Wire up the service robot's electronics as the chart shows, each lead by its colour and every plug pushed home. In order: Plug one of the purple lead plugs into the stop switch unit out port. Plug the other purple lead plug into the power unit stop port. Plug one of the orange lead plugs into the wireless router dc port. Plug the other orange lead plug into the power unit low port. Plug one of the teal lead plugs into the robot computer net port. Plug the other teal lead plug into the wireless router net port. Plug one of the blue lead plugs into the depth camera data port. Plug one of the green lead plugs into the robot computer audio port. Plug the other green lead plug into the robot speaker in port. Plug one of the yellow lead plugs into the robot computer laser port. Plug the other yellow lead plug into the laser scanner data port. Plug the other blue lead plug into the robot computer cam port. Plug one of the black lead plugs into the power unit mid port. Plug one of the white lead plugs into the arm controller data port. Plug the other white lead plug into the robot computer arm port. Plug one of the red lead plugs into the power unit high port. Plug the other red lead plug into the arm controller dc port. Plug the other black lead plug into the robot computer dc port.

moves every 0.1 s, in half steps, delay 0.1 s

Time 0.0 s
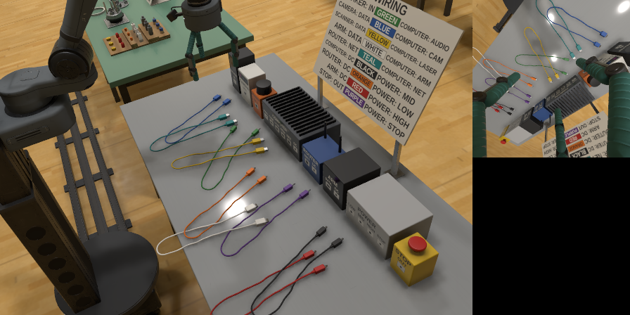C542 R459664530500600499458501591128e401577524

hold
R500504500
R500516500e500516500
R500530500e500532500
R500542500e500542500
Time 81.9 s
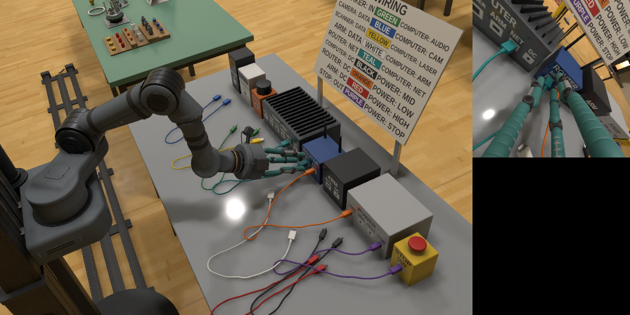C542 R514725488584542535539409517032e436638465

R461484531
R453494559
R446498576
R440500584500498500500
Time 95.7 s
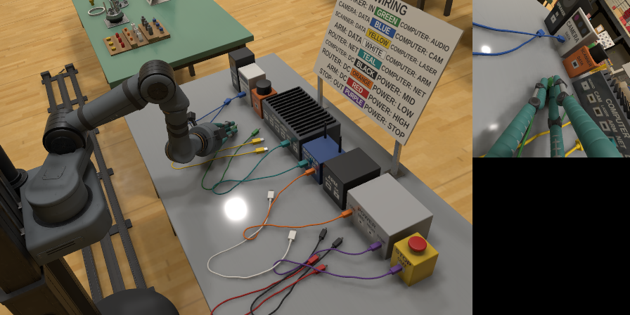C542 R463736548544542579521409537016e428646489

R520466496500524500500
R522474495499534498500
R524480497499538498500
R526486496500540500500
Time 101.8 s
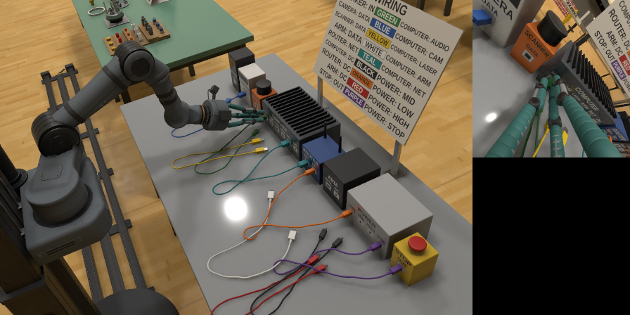C542 R488728550583542538538409518016e410642512

hold
R498498501500500500510
R498498501500500500509
R499500498
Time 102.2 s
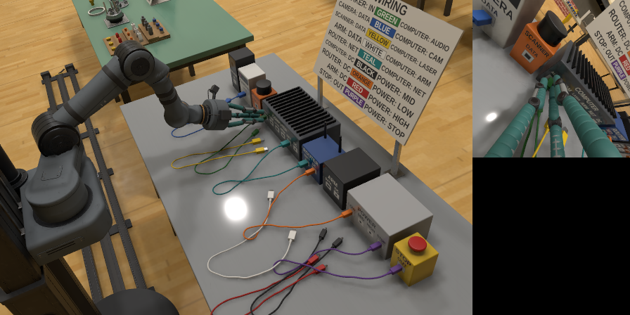C542 R488728550583542538538409518019e410642512

R499502498
R499500498
R488488495
R478478490
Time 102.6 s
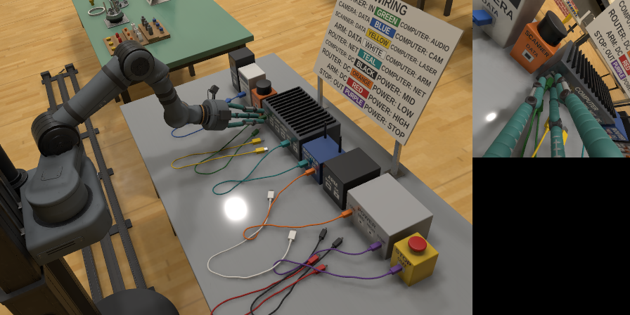C542 R488728550583542538538409518025e410641512

R471476482500494500500
R472480471500486500500
R475490462500478500500
R477500459500472500500
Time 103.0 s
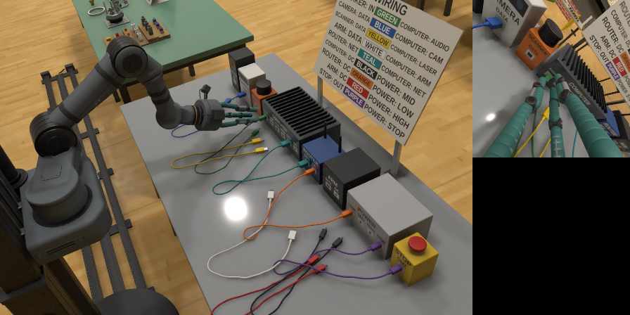C542 R482723545580542543536409520025e408636507

R479508458500468500500
R477514461501464502500
R477522461501464502500
R477526461501468502500
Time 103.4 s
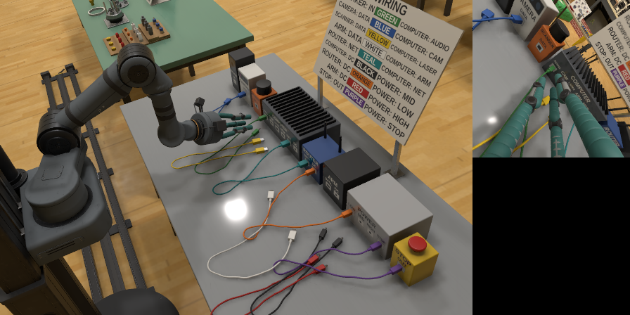C542 R477724537568542561531409529025e417635492

R480526469501476502500
R485524478500486500500
R494514487500494500500
hold
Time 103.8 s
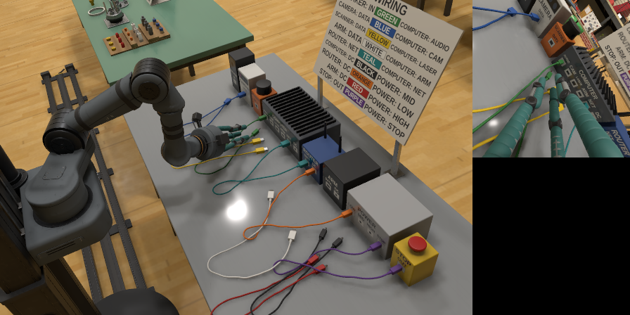C542 R473730530558542570527409533025e427639480

hold
R500500500
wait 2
R517496507
R534492515
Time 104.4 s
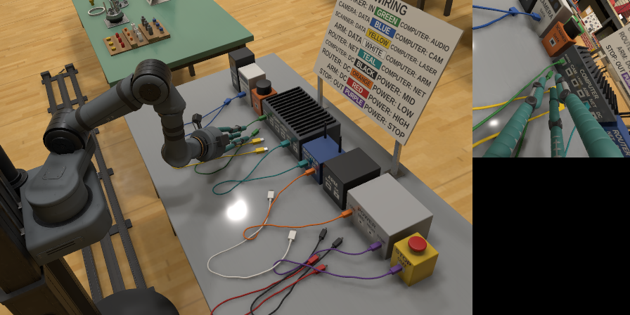C542 R473730530558542570527409533025e428640479

R549490522
R554488525500502500500
R551490522
R539498517500502500500
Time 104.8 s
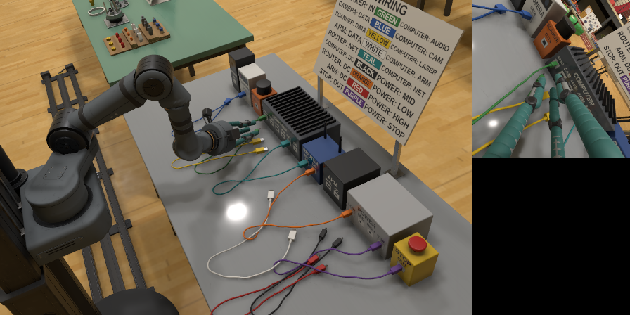C542 R483728535558542570527409533025e429638482

R523514512
R504524507
R493522504
R487514506
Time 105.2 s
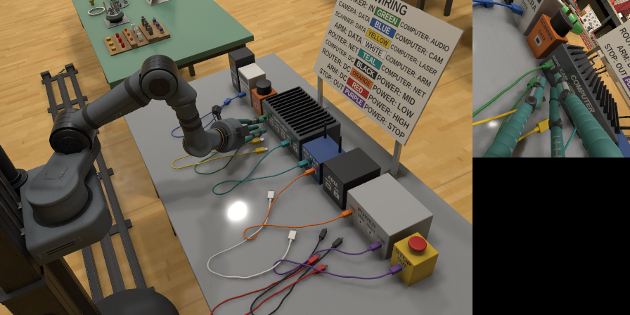C542 R488730537558542569527409532025e432641485

R483506507
R480504508
R480502508
R482502510
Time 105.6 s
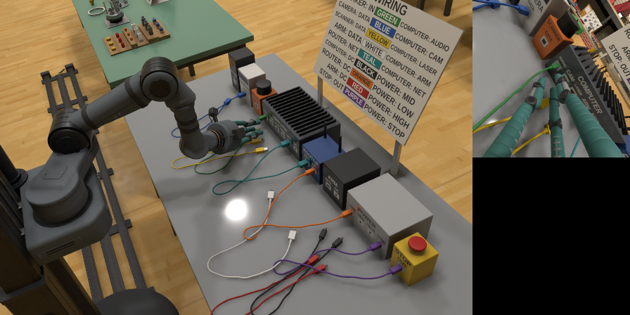C542 R485732539559542569527409532025e431643486

R488508508
R493516504
R496518501
R500518500
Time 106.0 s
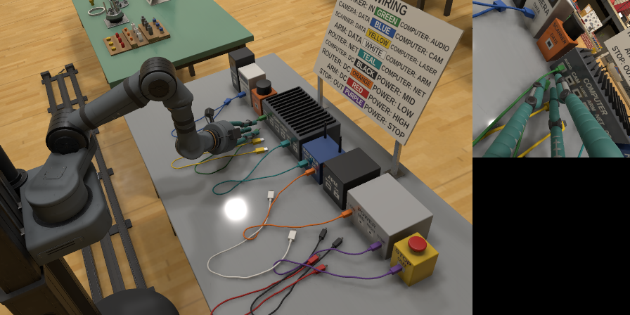C542 R482734541559542569527409532025e430644488

R500512500
R500504500500500500482
R500502500
R503502501
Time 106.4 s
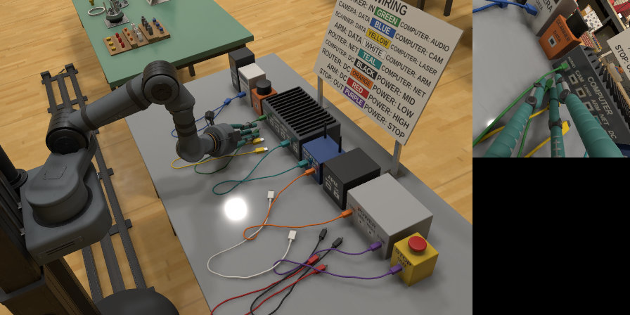C542 R482736541559542569527409532023e431646488

hold
hold
hold
hold
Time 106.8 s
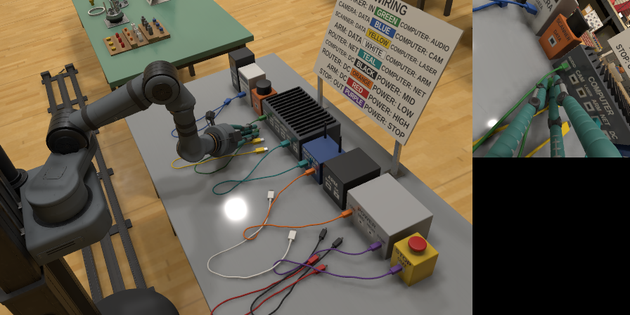C542 R482736541558542569527409532016e431647488

hold
hold
R496484495
R491466490
R493446492
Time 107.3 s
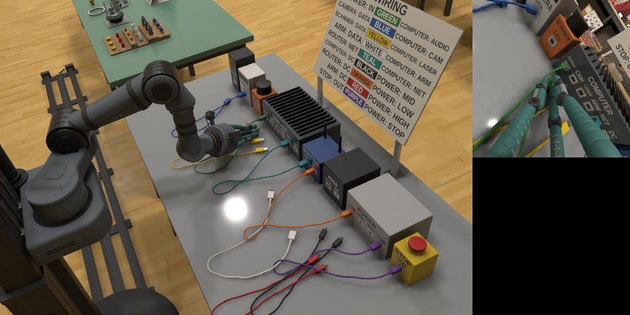C542 R482735540559542569527409532016e430645488

R496438499
R494446514500500500500
R487460527
R476478550500504500500
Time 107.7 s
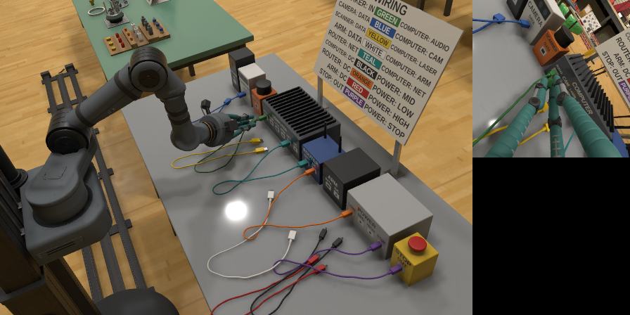C542 R480723540559543569527410533016e425634487

R466494565500510500500e443498564
R460500580499516498500e423506581
R455500585499520498500
R452502588500522500500
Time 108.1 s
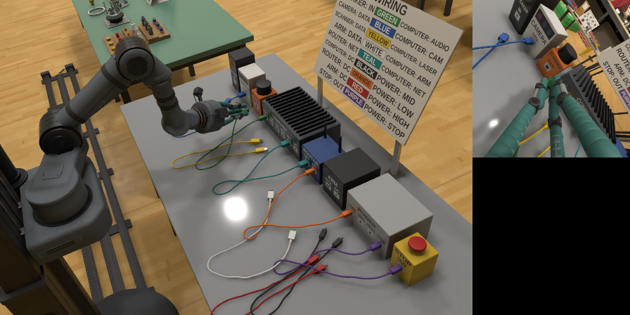C542 R474721553562542566529409531016e413632499

R454500588500524500500
R454500588499524498500
R450500589499524498500
R452500588500524500500
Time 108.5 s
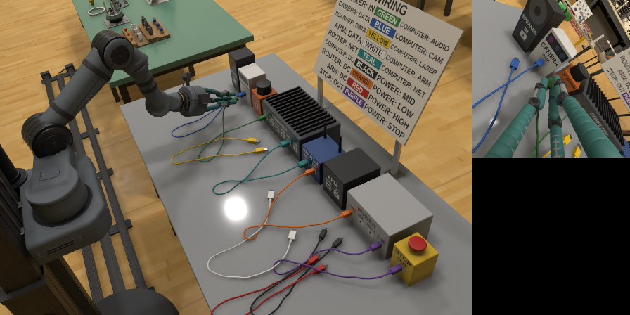C542 R464721572572542555534409525016e394634517

R452502588498524501500
R452504586500520500500
R453508584500516500500
R466518573
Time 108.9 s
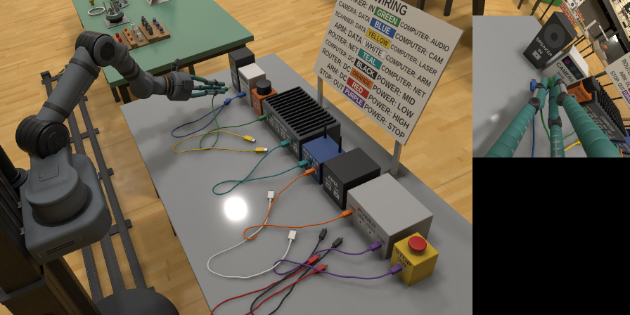C542 R454721591580542542537409520016e378640532

R482530558500502500500
R503534543
R516528531
R521518521
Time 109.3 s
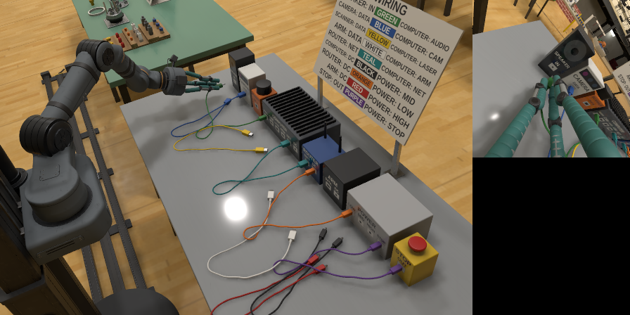C542 R450726604582542538538409518016e374650540

R523506512
R514500506
R505498503500500500500
hold
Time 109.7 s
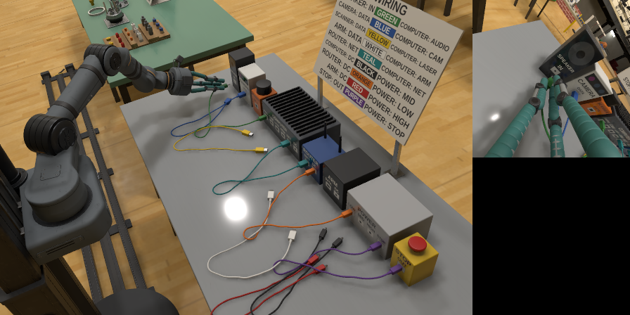C542 R454728607582542538538409518016e377654541

hold
hold
hold
hold
R508498504500502500500
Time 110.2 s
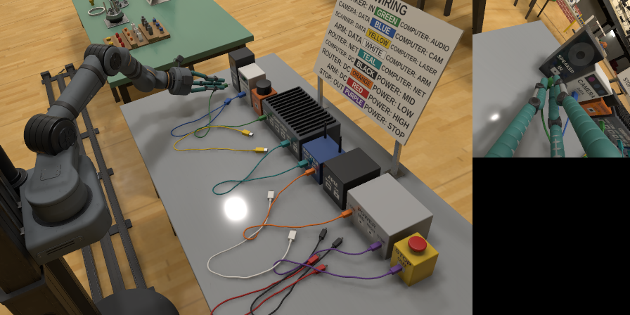C542 R454728607582542538538409518016e377654541

R515496508
R519498507500502500500
R517500507
R515500508
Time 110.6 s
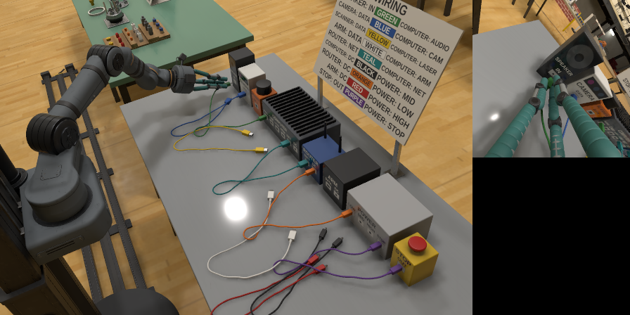C542 R457728609583542537538409518016e379655542

R515500508
R515500508
R517500507
R521500508
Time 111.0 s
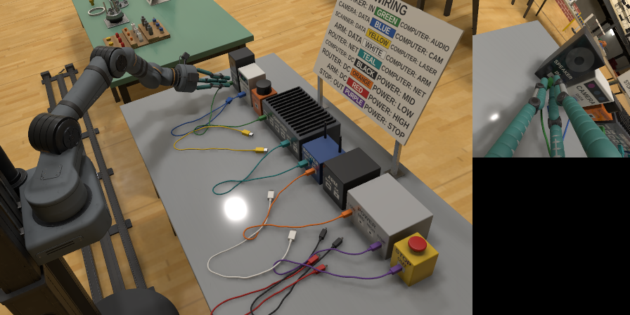C542 R459728610583542537538409518016e381657542

R521500508502500499500
R526500511
R529500512
R524500509
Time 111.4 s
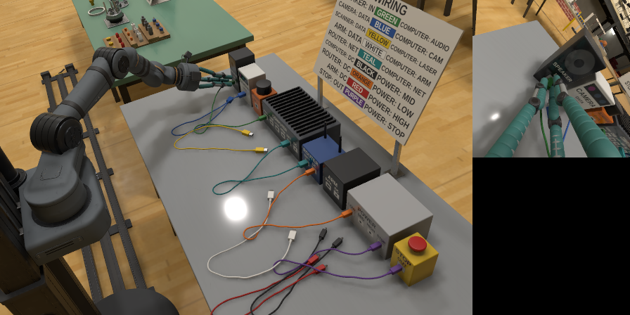C542 R461728611583543537539410518016e383658543

R519500507
R509500503
R499500498
R497500497
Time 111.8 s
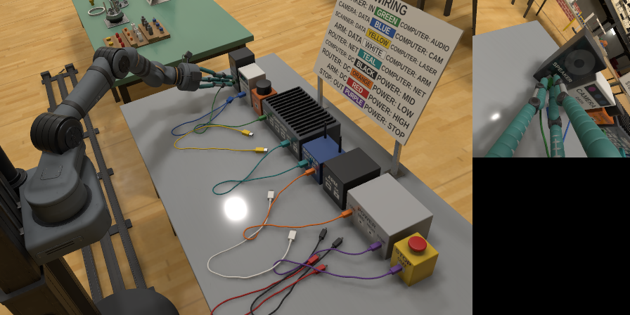C542 R461728611583543537539409518016e383658543

hold
hold
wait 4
R497498497500500500510
R497498497500500500509
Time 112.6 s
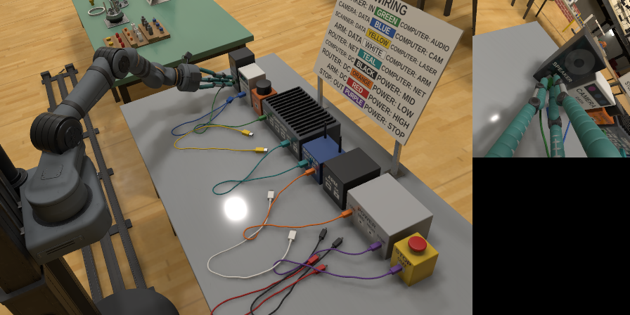C542 R461728611583542537538409517016e383658542

hold
hold
R498498501
R488486495
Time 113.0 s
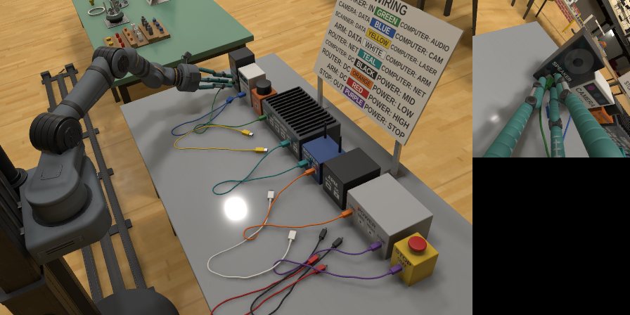C542 R461728611583542538538409517025e382658542

R479476486
R482474470
R493484452500502500506
R506492431
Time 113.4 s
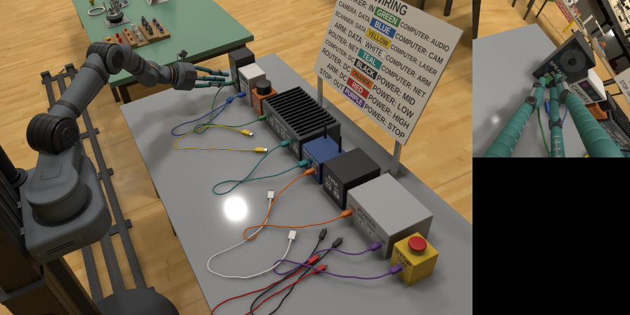C542 R458723608583542538538409517025e380652541

R511498415
R515500401498504501500
R515502395498506501500
R515502395500508500500
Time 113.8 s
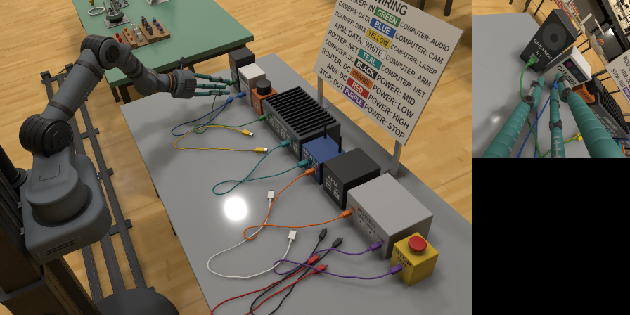C542 R459722590583542537538409517031e381643533

R515502395500510500500
R517500394500512500500
R517500394499512498500
R517502394497512499500
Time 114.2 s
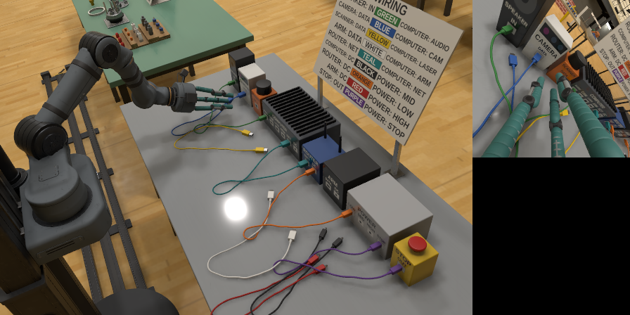C542 R462723567585542532540409514031e385638524

R517502394498512501500e520492456
R515500395500510500500e520492450
R515502395500510500500
R515506395500510500500
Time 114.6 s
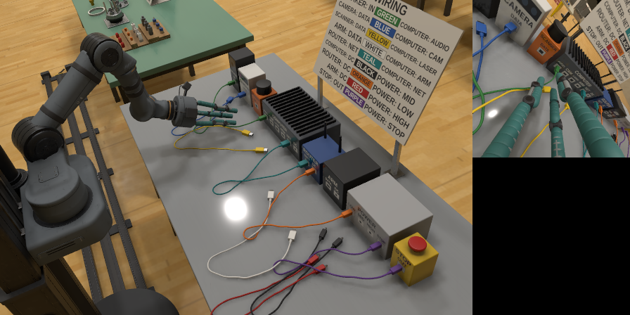C542 R466723544587542526541409512031e389635515

R515516401498510501500
R513522414
R510526432500504500500
R507524450
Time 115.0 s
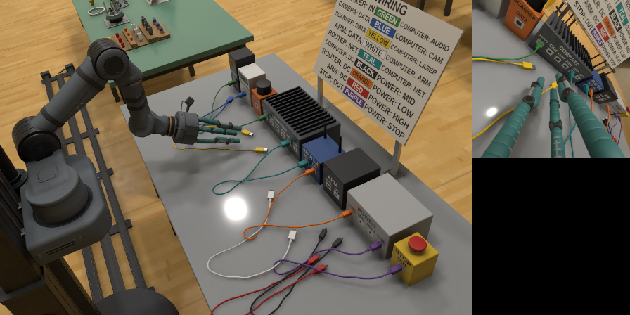C542 R469726524588543521541410510031e397636504

R504518467
R503510482
hold
hold
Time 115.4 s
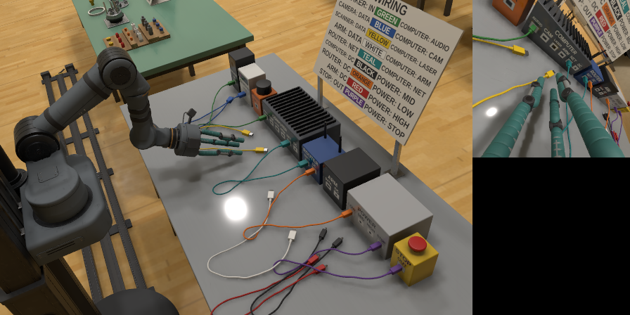C542 R470730516588542520542409509031e401639499

R503500501499504498500
R513500502499514498500
R525500505498526501500
R528500508498534501500
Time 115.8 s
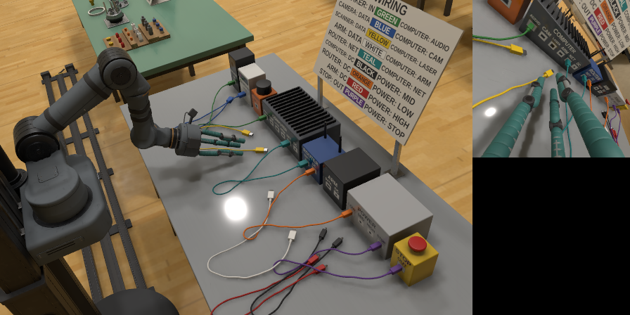C542 R471730516589542516541409507031e401640502

R528500508500538500500
R528500510500534500500
R533502511500530500500
R533510513500518500500
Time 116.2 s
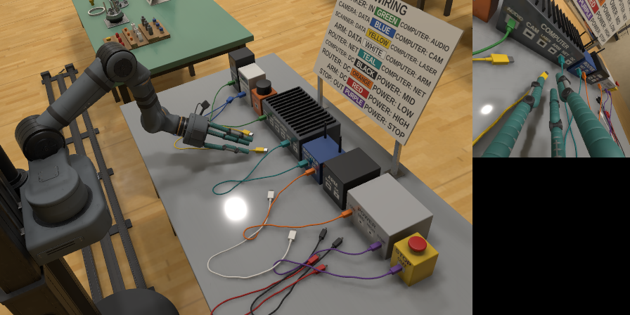C542 R478730517591542493542409497031e398642513

R529520512
R517526507
R507528502
R501518502
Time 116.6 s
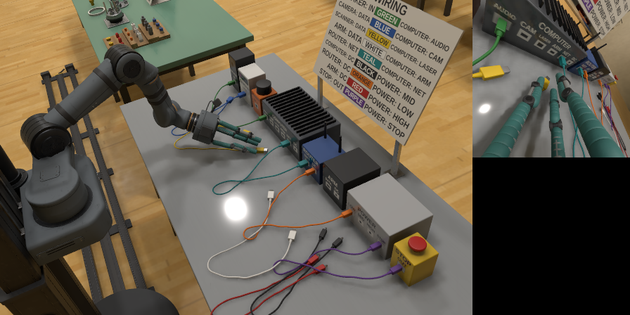C542 R484733520590542485542409494031e401647518

R500506500500500500478
R502500499
hold
R502500499
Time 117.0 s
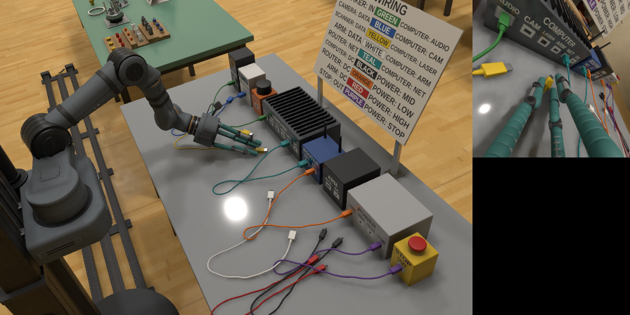C542 R484736520590542485542409494023e402649518

hold
hold
hold
hold
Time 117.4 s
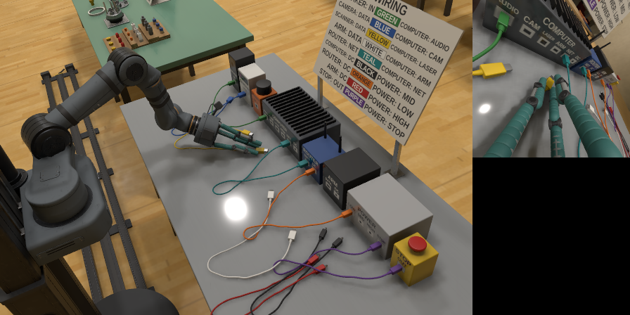C542 R484736520590542486542409494022e402649518

hold
R501486504500492500500
R502474506500484500500
R502472508500476500500
R503476510500470500500
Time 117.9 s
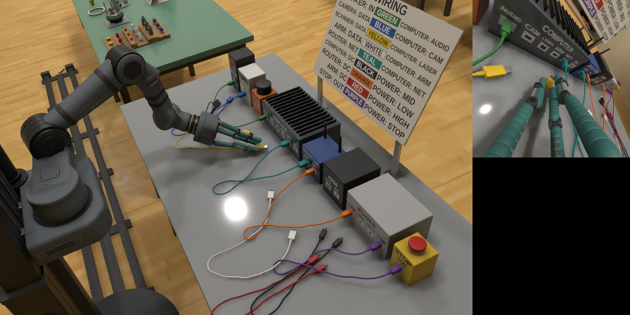C542 R484732520590542493542409497022e402646516

R504480511500466500500
R502484514500466500500
R503488518500464500500
R505492522500464500500
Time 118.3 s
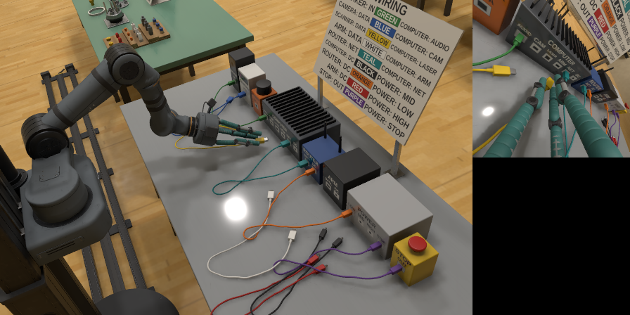C542 R485728523590542515541409508022e405640507

R510498524500464500500
R515500522502466499500
R520500517502476499500
R521500512
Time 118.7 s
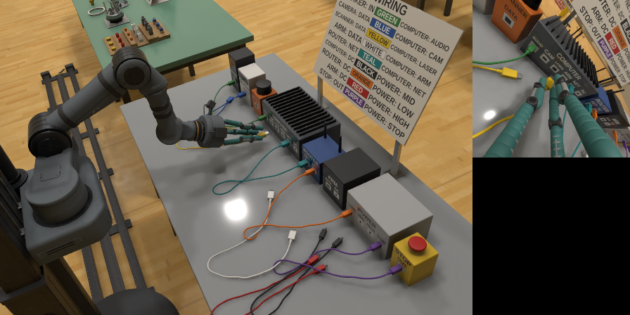C542 R487728528584542536538409517022e411639498

R513500508
R505500503
hold
hold
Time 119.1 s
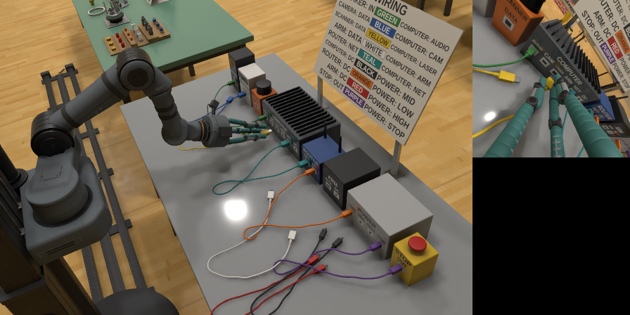C542 R489728529583541538537409518022e414640497

hold
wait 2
R509500501499498503500
R516498503499496503500
R519498507
